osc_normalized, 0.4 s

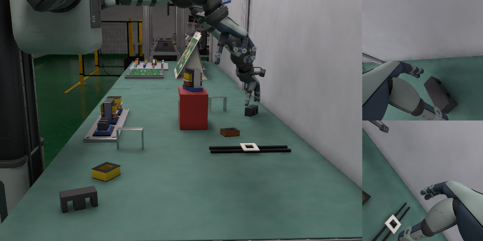R 493 27 241, 0 -1 -100, 100 9 0, 77, tips 12 -5 104, 20 84 105, 5 84 105, -8 34 55. L 634 377 53, 0 0 -100, -58 -81 0, 81, tips 12 9 104, 20 -88 105, 5 -88 105, -9 -34 55. Base. Camera 307 -981 342, 4 97 -26, 100 -4 1

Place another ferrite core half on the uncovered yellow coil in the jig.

[0.000, 0.000, 0.000, 0.000, 0.000, 0.000, -0.90, 0.000, 0.000, 0.000, 0.000, 0.000, 0.000, 0.000, 0.000, 0.000, 0.000, 0.000, 0.000, 0.001, -0.004, -0.051, 0.000, 0.000, 0.000, -0.98, 0.001, -0.032, 0.006, 0.000, 0.014, 0.000, 0.000, 0.014, -0.005, 0.000, 0.000, 0.000, 0.000, 0.000, 0.000]
